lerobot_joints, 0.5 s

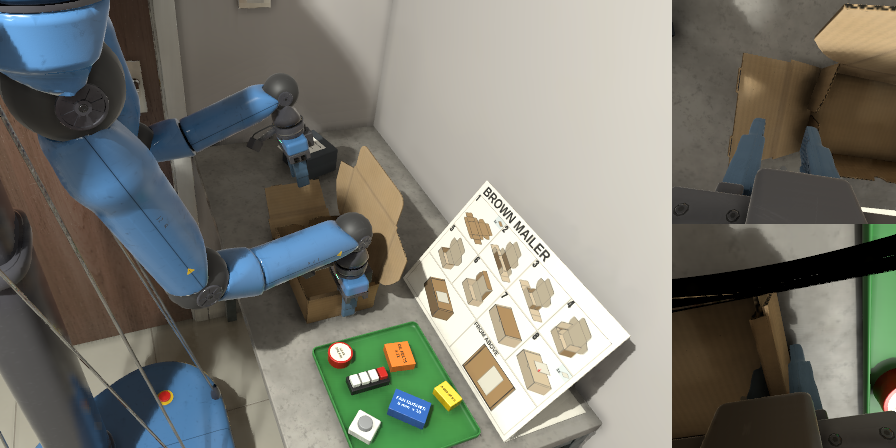R joints -16 12 74 -1 -83 16, 497 -95 821, 5 0 -100, 1 -100 0, 13. L joints 0 2 111 3 -100 3, 481 203 959, 21 -6 -98, 2 -100 7, 36. Torso joints 787. Base. Camera 135 -760 1726, 32 68 -66, 93 -35 9
{"right_j1.pos": -16.4, "right_j2.pos": 11.6, "right_j3.pos": 74.3, "right_j4.pos": -0.7, "right_j5.pos": -83.1, "right_j6.pos": 15.8, "right_grip.pos": 14, "left_j1.pos": -0.2, "left_j2.pos": 1.6, "left_j3.pos": 110.9, "left_j4.pos": 3.4, "left_j5.pos": -100.4, "left_j6.pos": 2.6, "left_grip.pos": 38, "t1.pos": 787.4, "forward.pos": 0.0, "left.pos": 0.0, "turn_left.pos": 0.0}

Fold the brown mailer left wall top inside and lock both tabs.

{"right_j1.pos": -16.4, "right_j2.pos": 11.5, "right_j3.pos": 74.5, "right_j4.pos": -0.7, "right_j5.pos": -83.1, "right_j6.pos": 15.7, "right_grip.pos": 0, "left_j1.pos": 12.8, "left_j2.pos": 3.6, "left_j3.pos": 104.7, "left_j4.pos": 13.8, "left_j5.pos": -99.5, "left_j6.pos": -7.2, "left_grip.pos": 32, "t1.pos": 787.4, "forward.pos": 0.0, "left.pos": 0.0, "turn_left.pos": 0.0}
